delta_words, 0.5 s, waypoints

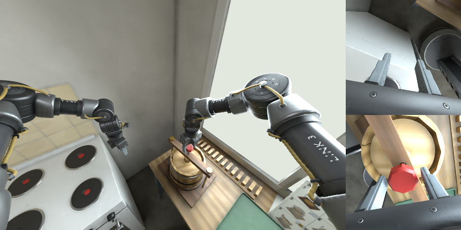R 96 565 408, 1 100 0, 86 0 51, 61. L -288 569 392, 0 100 0, 77 0 -63, 44. Base. Camera 862, 0 62 79, 100 0 0

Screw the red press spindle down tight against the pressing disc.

R right 0 ccw 68 L away 1 ccw 1 B500500500
